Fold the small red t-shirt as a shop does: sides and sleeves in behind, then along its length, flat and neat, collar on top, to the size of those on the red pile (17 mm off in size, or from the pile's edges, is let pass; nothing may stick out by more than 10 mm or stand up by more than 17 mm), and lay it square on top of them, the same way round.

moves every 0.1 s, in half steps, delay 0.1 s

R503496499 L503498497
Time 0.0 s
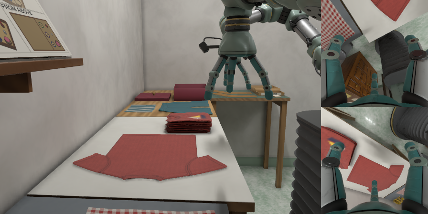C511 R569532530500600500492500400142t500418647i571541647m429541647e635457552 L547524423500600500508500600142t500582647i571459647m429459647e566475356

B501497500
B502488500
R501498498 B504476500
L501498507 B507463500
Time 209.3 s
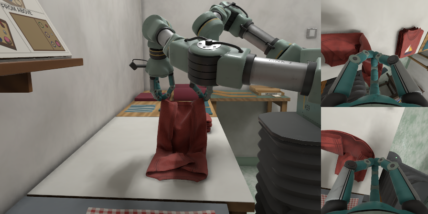C511 R538536486503594534595508471000t500492644i504501646m495505648e566464527 L499536492503594535462469587000t500502646i506495647m491495645e529504413

hold
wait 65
R500500489502500501500 L500500489503500499500
R500504480504500500500 L498504479504500500500
R498508471509500500500 L496508470509500500500
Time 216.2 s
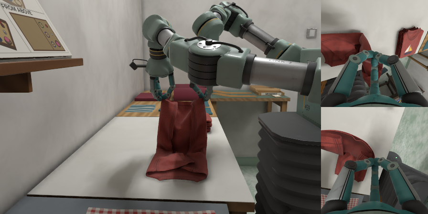C511 R538536486503594535595508471000t500492644i504501646m495505648e565464526 L499536492503594535462469587000t500502646i506495647m491495645e528505411

R497510463509500500500 L494510464511500500500
R496512459512502499500 L494512460512502499500
R497514457512502499500 L493514457512502499500
R496518455513502499500 L494518456513502499500
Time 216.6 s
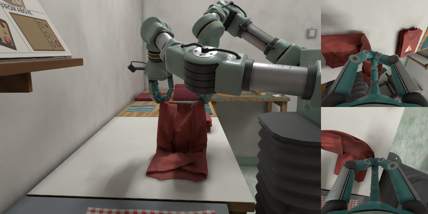C511 R537538481503592539595509471000t500492644i504501646m495505648e562464521 L498538488503592539462465586000t500502646i506495647m491495645e525508405

R495522452515500500500 L493520453513500499500
R495524447515500500500 L492524450515502500500
R496528446515500500500 L492526448516502498500
R496530446514502502500 L492530448516502498500
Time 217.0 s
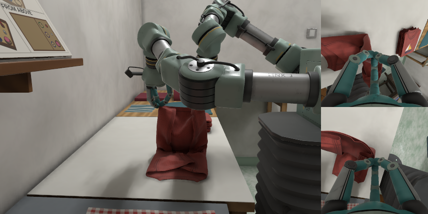C511 R536541475504589545595511471000t500492644i504501646m495505648e556465510 L497541481503589545463459583000t500502646i506495647m491495645e522515396

R495534447513502501500 L492534450513502499500
R494538449512500503500 L492538450512502499500
R496542450512500503500 L493542453512502499500
R495546452512498503500 L493546453512502499500
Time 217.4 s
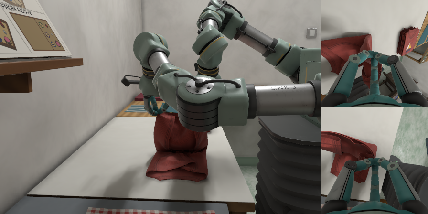C511 R535547466504585552595514471000t500492644i504501646m495505648e549469495 L495547473505585553463453580000t500502646i506495647m491495645e520526383

R495548452512500503500 L492548455511500500500e508566449
R494548454512500503500 L492548455511500500500
R496548455510500502500 L493548457511500500500
R495546456510500502500 L494546460511502500500
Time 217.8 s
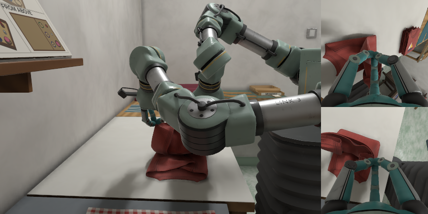C511 R534553460502582557595516472000t500492644i504501646m495505648e546473487 L494553467505582557464448577000t500502646i506495647m491495645e521533377

R496544459507500503500 L493544462
R496542461507500503500 L494542464506502501500
R497540463 L494540464506500501500
R498540466504500502500 L497538468
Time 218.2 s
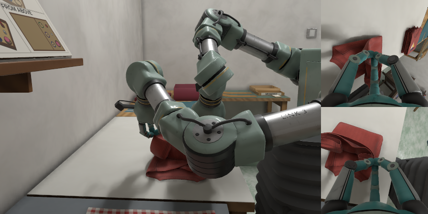C511 R533561452501579562594519473000t500492644i504501646m495505648e543480475 L492561460505579561464444575000t500502646i507495647m491495645e523542369

R499538469504500502500 L496536470504500500500
R497534472 L496534474504502502500
R498530475504500502500 L497532477
R498526479 L497526481504502502500
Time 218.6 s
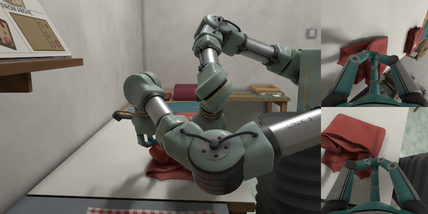C511 R532567448501577563594520473000t500492644i504501646m495505648e542484470 L491566456505578563464443574000t500502646i507495647m491495645e525546365

R499522482503500503500 L498522484
R500514489 L499514488
hold
R503502499
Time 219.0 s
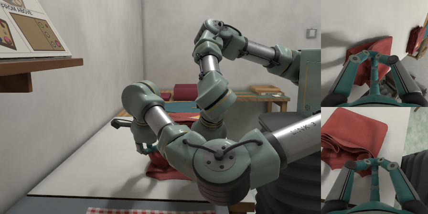C511 R531571445500576564594522474000t500492644i504501646m495505648e541487465 L490571453505577564465441573000t500502646i507495647m491495645e526549362

hold
hold
hold
hold
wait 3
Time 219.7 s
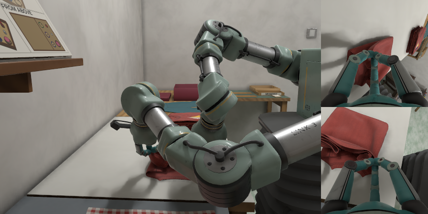C511 R531571444500576564594522474000t500492644i504501646m495505648e541488465 L490571453505576564465441573000t500502646i507495648m491495645e527549362

hold
hold
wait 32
Lm521512484
hold
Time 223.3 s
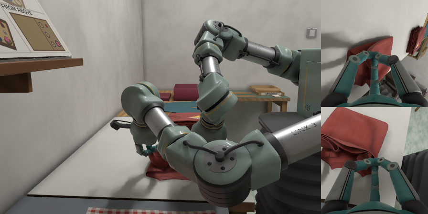C511 R531571444500576564594522474000t500492644i504501646m495505648e541488465 L490571453505576564465441573000t500502646i505494647m494496644e527549362

hold
Li473519476m522513483
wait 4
R502500496501500498500 L501502498502500501500
R501506494503498499500 L501506494
R499510487505498498500 L499512488504500500500
R498516484 L498514486505500498500
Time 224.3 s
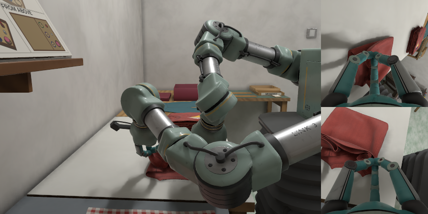C511 R531572443500576565594522475000t500492644i504501646m495505648e541489463 L490572452505576565465440572000t500502646i505494647m493496644e527550361

R499518482507500499500 L498518484507500499500
R499522482506500501500e498534471 L497522481507500499500
R499522482506500501500e495542472 L497524481
R500524480e495544478 L497524481504500500500
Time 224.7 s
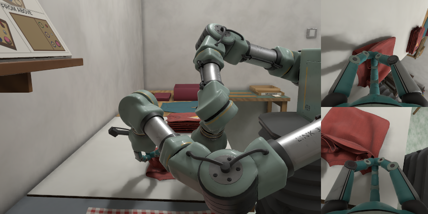C511 R531575441500574568594522475000t500492644i504501646m495505648e542491459 L489575450506574567465438571000t500502646i505494647m493496644e528552359

R501524483503500499500e496540481 L498522484
R503522484503500499500e497538483 L499522487
R501520487e497534488 L499520488502500501500
R502516490e496532489 L498516490
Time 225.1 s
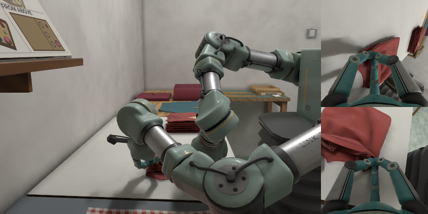C511 R531579438501572569595522476000t500492644i504501646m495505648e541498456 L489579447506573569465437569000t500502646i505494647m493496644e530556356

Re495526496
L502504496
hold
hold
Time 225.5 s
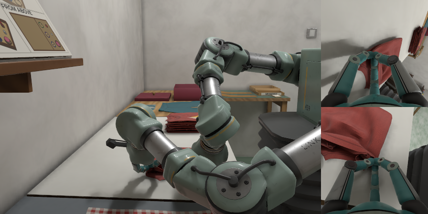C511 R530580437501572569595522476000t500492644i504501646m495505648e540501455 L488581446506572569465437569000t500502646i505494647m493496644e531557356

R502498501
hold
Rm529482474 Lm521513483
Rt500511493i482491485m520487482 Lt500487491i481514484m515509489
Rt500499499i499501496m503497493 Lt500504498i498505495m501501498
Rt500490502i511508500m490504498 Lt500512500i510498499m492495502
Rt500489503i512508502m489505499 Lt500512500i511496500m491494503
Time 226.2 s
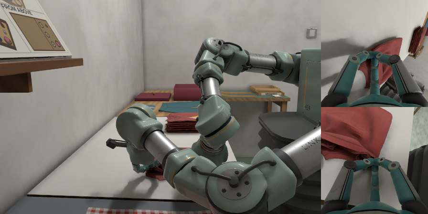C511 R530581437501572569595522476000t500490644i505502645m494505646e540501455 L488581446506572569465437569000t500506646i506495646m492497644e531557355

Rm489505501 Lt500512501
Rm494503501 Lt500507501
Rt500499500m498501500
hold
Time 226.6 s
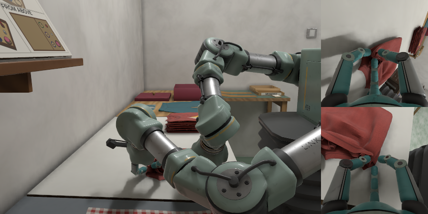C511 R530581437501572569595522476022t500481646i516509647m483510647e540501455 L488581446506572569465437569022t500519647i516491647m484491647e531557355

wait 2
Rm500500501
L502496501
R506490501495500502500 L495488491
R510482498490500502500 L488478482
R514474498483500503500 L486468478496498500500
R515468496479500504500 L489462484487498499500
R513464499475500502500 L494460495478496499500
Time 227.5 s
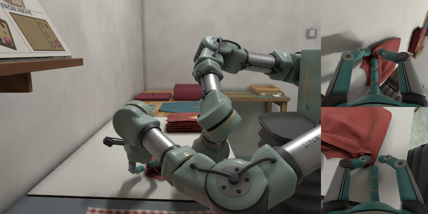C511 R531578436500575566594522475022t500481646i516509647m483510647e540500458 L487578443506573568465437569022t500519647i516491647m484491647e531555354

R510462502471502500500 L497458501470496500500e470440528
R508460506468502499500 L498458505465494500500
R506460507465502500500 L499456506462494501500
R505462509463502499500 L499458506460494502500
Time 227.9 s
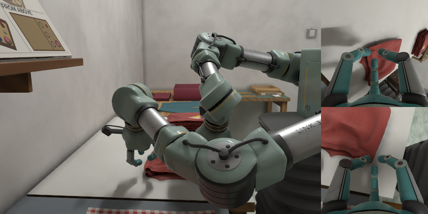C511 R533573436500585553594518471022t500480646i516509647m483510647e538496467 L486572443505582557463448577022t500519647i516491647m484491647e527547357

R505464509463502499500 L500462504460494502500
R506468511465502500500 L502466505460494502500
R507470514467502501500 L502472505461494500500
R506474516470502500500 L503476508463494499500
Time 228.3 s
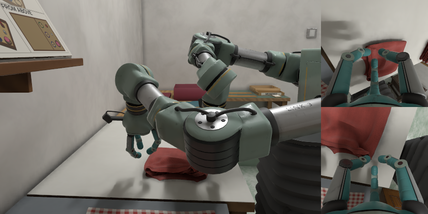C511 R533568437501593536594512468022t500480646i516509647m483510647e537495481 L485567443503592539460465585022t500519647i516491647m484491647e522534363

R505478518471502500500 L501482507467494501500
R503484517476500500500 L503488508471496500500
R504488515480500500500 L502492505478496501500
R502492510487500501500 L503494503485498500500
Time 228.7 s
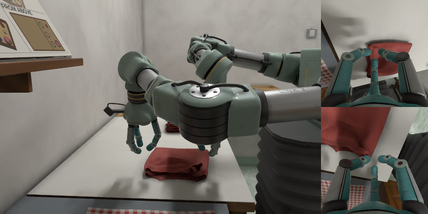C511 R534566439501598521594507466022t500480646i516509647m483510647e538497495 L485565443502598521458482589022t500519647i516491647m484491647e520523372

hold
hold
R502496501498500499500
hold
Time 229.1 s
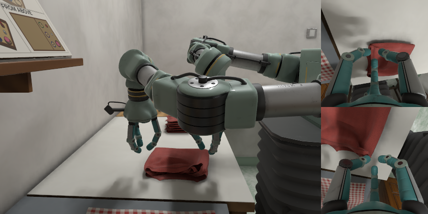C511 R534565439501598518594506465022t500480646i516509647m483510647e538497498 L485565444502598518457485589022t500519647i516491647m484491647e520521374

hold
R501498507500506500500t500496500i504502500m497502500 L504496491500496500500t500504500i504498500m496498500
R499498513497510501500t500488500i511507500m490506500 L506494481498492499500t500512500i511494500m489494500
R496498518497516501500t500480500i518510500m483510500 L509492469496488498500t500518500i516491500m484491500
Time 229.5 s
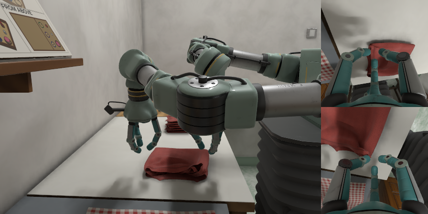C511 R534565440501598517593505463030t500476647i520511647m480511647e538498499 L485565443502598518456485589030t500523647i520489647m480489647e520521373

R495498522497520503500t500476500i522513500m478513500 L513490462496486498500i513492500
R494498524497524503500t500474500i524514500m476514500 L515488456496484498500
R492498527496526505500t500474500i525514499m475514499 L517488453496482498500
R491498529494528504500t500478500i522513499m478512499 L517486448496478498500
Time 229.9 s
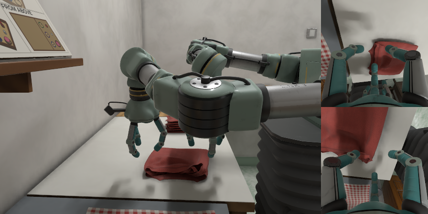C511 R532565443502599515588506453092t500445647i546527647m454527648e539499504 L487564436501599516449487585059t500538647i532481647m468481647e520521367

R489498530494530504500t500485500i514508499 L519486447495478498500
R488498532494532504500t500492500 L521486444495476498500
R486498531494534504500 L522486442495476498500
R486498531494536504500m499501500 L525486439493474497500
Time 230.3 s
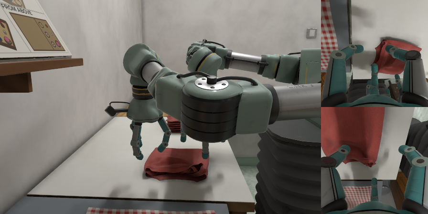C511 R530565448502599511579506439123t500430647i560535647m440534647e540501510 L490562428500599514439490578059t500538647i533481647m467481647e521520359

R486498531493538506500 L526486437493472497500e511504450
R484496530493540506500 L528488436493470497500
R483496528491540505500 L531490435495470498500
R480498524494542504500 L534492434496470500500
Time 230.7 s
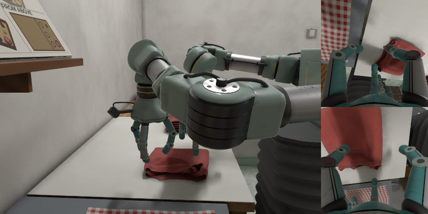C511 R528565452501600508567505426124t500429647i560535647m439535647e542503515 L493561419500599511429493570059t500538647i533481647m467481647e522520353

R481500522494542504500 L536492435497472503500
R479500522497542503500 L537494436497472507500
R480500520497542503500 L539494436498472510500
R478500519497542501500 L540494439499470513500
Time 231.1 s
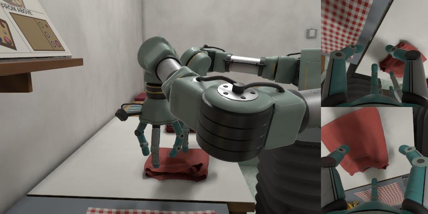C511 R525565455501600505549503413124t500429647i560535647m439535647e543505519 L498560409497600509419492558059t500538647i533481647m467481647e525521344

R479502517497542501500 L539494441501472512500
R477504516497542501500 L541494442501472512500
R477504516499540502500 L540496444500472511500
R478504514499540502500 L543496447500474511500
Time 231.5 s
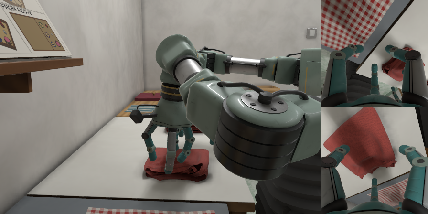C511 R521566458501600503526502403124t500429647i560535647m439535647e544508522 L504559399488599508411486544059t500538647i533481647m467481647e531523331

R479504513499538502500 L542496451500474511500
R482506512497536501500 L542496455500476511500e528494456
R482506512497534501500 L541496457500478511500
R483506510497532501500 L539496461499478508500
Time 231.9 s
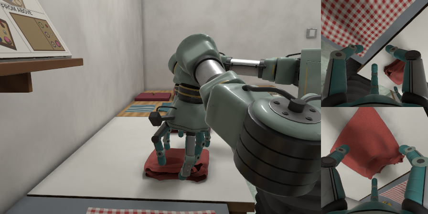C511 R518567459501600502508502400124t500429647i560535647m439535647e544509523 L509559392482598506408481533059t500538647i533481647m467481647e535524325

R483504508499530502500 L536496463500480509500
R484504506499528502500 L534496467499482506500
R485504504499526502500 L531498470499484506500
R488504503499522502500 L529498474499486506500
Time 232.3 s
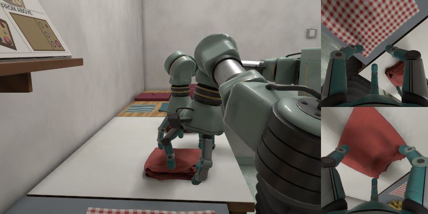C511 R515568461501600501492501400124t500429647i560535647m439535647e545511523 L514559387477597504406477523059t500538647i533481647m467481647e539523319

R489502504499518502500 L527498479499486506500
R492500503499512502500 L519498487
hold
hold
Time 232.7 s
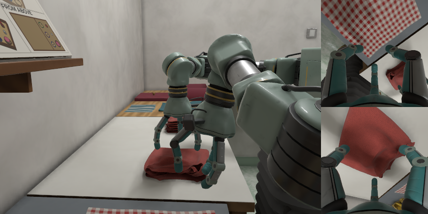C511 R513569461501600501483501401124t500429647i560535647m439535647e544512523 L518559383474596502405474517059t500538647i533481647m467481647e542523316

R502498501
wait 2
R507498499500496500500t500509499i493496500m507496500 L495496506501504498500t500491500i493504500m508504500
R508496497501490498500t500513499i489494500m510494500 L488496512502508496500t500488500i490506500m511506500
R511496494503484499500i489494500m510494500 L480496520502512496500t500488500i490506500m511506500
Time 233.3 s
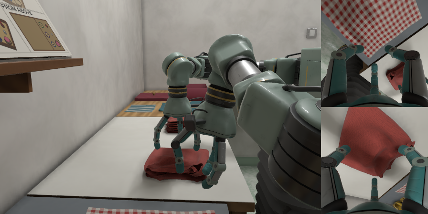C511 R513569461500600501484501401111t500437647i555532647m444532647e544513523 L517559383474597502405474518047t500531647i528484647m473484647e541523316

R512494492503478497500t500506500i489494500m510494500 L475498526502514496500t500496499i495503499m505503499
R515494491503476497500t500504500i489494500m511494500 L472498529504516495500t500489496i486508494m514508494
R517494492503472497500t500504500i490494500m511494500 L468498532504518495500t500498499i497502499m503502499
R517494490505470498500t500506500i490494500m510494500 L467500536505520494500t500492498i491505497m510506496
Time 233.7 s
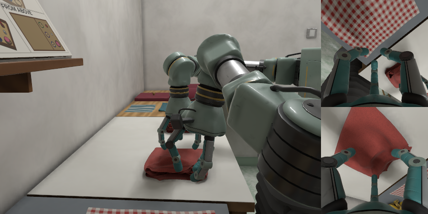C511 R515568459502600502496503400087t500444646i542524647m457525647e544511522 L513559387477597506406477525022t500520644i516490644m484491644e539523319

R518496488505468498500t500508500i490494500m510494500 L465500539503522493500t500504502i505497503m496498503
R519496487506466496500t500509500i490494500m510494500 L464500541503524493500i504498502m495497502
R519496487506464496500t500512500i490494500m510494500 L463500545503526493500
R522494486506462496500t500512500i490494500m511494500 L462500546505526494500i502499501
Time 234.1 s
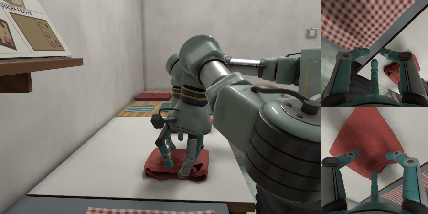C511 R517568458502600505511505401065t500453646i532519647m467519647e543509520 L508559393482598509408480534029t500523646i519489646m482489646e537524322

R523494484506460496500t500512500i490494500m511494500 L462502551505528494500
R523496482506460496500t500512500i496497500m505497500 L461502553506528492500
R522496481508458497500t500511500i496498500m505497500 L462504555506530492500
R522496481508458497500t500501500i496498499m504498499 L461504557506530492500
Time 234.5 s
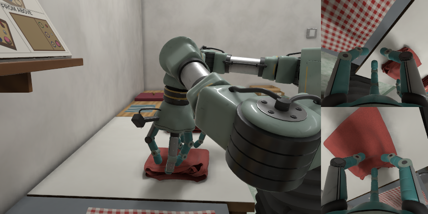C511 R520568455503600509531508405040t500469646i523513647m477513647e542506516 L502560400488598514413483547032t500524646i521488646m479488646e533524328

R522498479509456495500t500507498i486492495m514492495 L465506559506530492500
R522498479507456494500t500503500i499499500m501499500 L467506560506530492500
R523498477507454494500t500509497i492495496m508495496 L470506561506530492500
R523498477507454494500t500500501i506504502m494503502 L472506562505530494500
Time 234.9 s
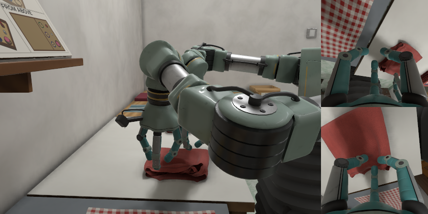C511 R523568452503599514552511416025t500475646i516509645m484509645e541503512 L496561409496598519421485560032t500524646i521488646m479488646e529524337

R523498477508456492500t500500501i505503502m495503502 L475506561506530496500
R521500477509456491500 L477508562507530499500
R520500476509458489500 L479510561509530504500
R520502476509458489500 L481514562510530507500
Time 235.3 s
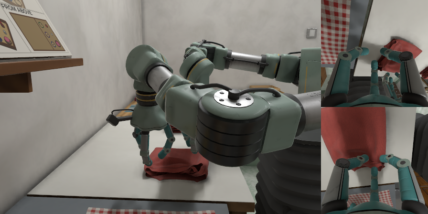C511 R526568449503598519571512431031t500476646i520512646m480511647e539501506 L492563419502598522431485571032t500524646i521488646m479488646e525524345

R520504476509460489500 L484516561509528509500e489524550
R520506476509462489500 L487516560509528509500
R518506475509464491500 L487516558509526509500
R517508477509464491500 L490516557508526506500
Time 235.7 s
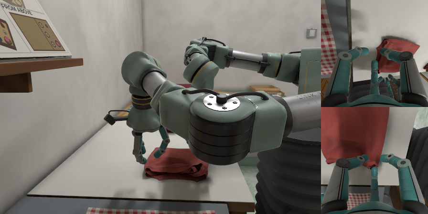C511 R529569445504597525585510448032t500476646i520512647m479512647e538499499 L489565428502596526444479580032t500524646i521488646m479488646e523526353

R515506476507466490500 L492518553508524506500
R514508478507468490500 L492518551508522506500
R513506480506472492500 L496518549508520506500
R513508482505474494500 L496516544506518505500
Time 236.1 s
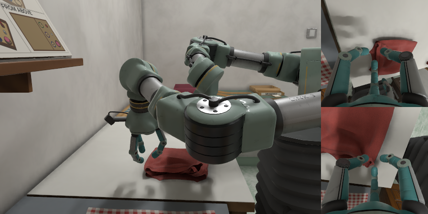C511 R530570441504595529593507465032t500476646i520512647m479512647e537497492 L488569436503595530455474585032t500524646i521488646m479488646e522528359

R512506483505476494500 L498514543506516505500
R511506485505478494500 L499512537505514504500
R510504487504480495500 L501510533505514504500
L501506522
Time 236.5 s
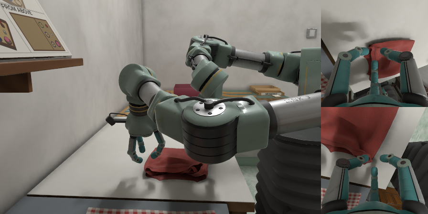C511 R532572439504594533597504477032t500476646i520512647m479512647e537497487 L487571442503594533463470588032t500524646i521488646m479488646e521530364

hold
R503498499
hold
hold
R502506501 L501506503
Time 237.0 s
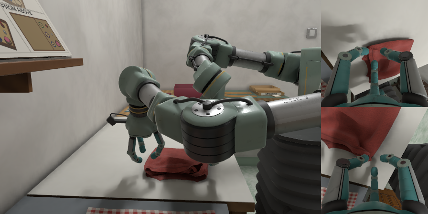C511 R532572438503594534598504481032t500476646i520512647m479512647e537497485 L487572444503594534467469589032t500524646i521488646m479488646e521531366

R501514503 L503514503
R503526503 L502526505
R502532505 L502534505
R502538505501498498500 L502540505501500503500
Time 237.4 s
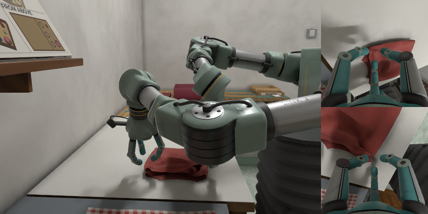C511 R532575438503594534598504481032t500476646i520512647m479512647e536499485 L487575445503594534467469589032t500524646i521488646m479488646e522533366

R502538505 L502540505
R500536504 L504536506
R503530503 L503530503
R501520503 L503520503
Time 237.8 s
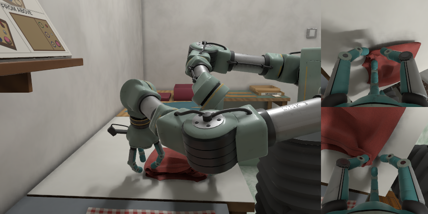C511 R532580439503594534598503482032t500476646i520512647m479512647e536502485 L487581446503594534467468589032t500524646i521488646m479488646e522536366

hold
hold
hold
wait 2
Rt500505500i496497500m505498500 L506498501t500496500i496502500m504502500
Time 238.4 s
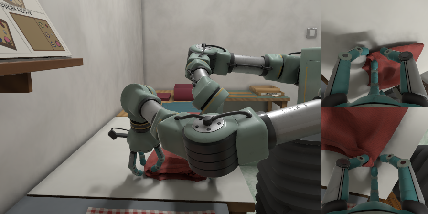C511 R532582439503594534598503482032t500476646i520512647m479512647e536504485 L487583446502594534467468589032t500524646i521488646m479488646e523538367

R501496503501502503500 L507498499498498499500
R498496504i495497500m505497500 L510498498t500496500i496502500m504502500
R497496503t500505500i495498500m505497500 L510498498t500496500i496502500m504502500
R497498503i495498500m505497500 Lt500496500i496502500m504502500
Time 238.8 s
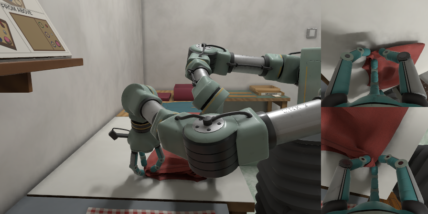C511 R532582439503594534598504481020t500481646i516509647m485509647e536504485 L487583446502594534466469589022t500519646i516490647m483490646e523538366

R497498503t500505500i495497500m505497500 L509498500t500496500i496503500m504502500
R497498503t500505500i495497500m505497500 L509498500t500496500i496503500m504503500
R497498503t500505500i495497500m505497500 L509496500t500496500i496503500m504503500
R497498503t500505500i495497499m505497499 L509496500t500496500i495502500m504503500
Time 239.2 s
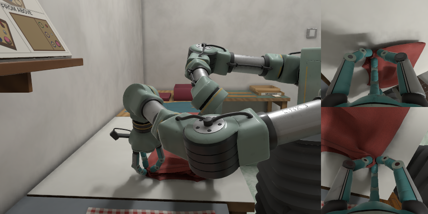C511 R531582439503594534598504481009t500487647i511506647m490506647e536504485 L488583445502594534466469589013t500515646i513493647m487493647e523538366

R497498501t500505500i495497499m505497499 Lt500496500i495502500m504502500
R497498501t500505500i495497500m505497500 L506498501t500496500i495502500m505502500
Rt500506500i495497500m505496500 Lt500495500i495503500m505503500
Rt500507499i494496499m507496499 Lt500495500i494503499m505503499
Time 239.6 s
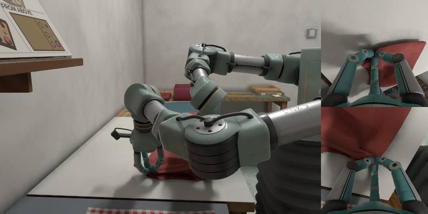C511 R530582439503594534598504481003t500490648i508505648m492505648e536504485 L489583445502594534466469589005t500511647i509495648m491495647e523538365

Rt500503498m508495498 Lt500494500i493504499m507504499
Rt500513493i485491491m516490490 Lt500493499i496502498m507504498
Rt500522487i475485481m526484480 Lt500498499m508505498
Rt500529482i468482472m533481471 Lt500488494i484510491m515509491
Ri468482473 Lt500480488i473515481m525515481
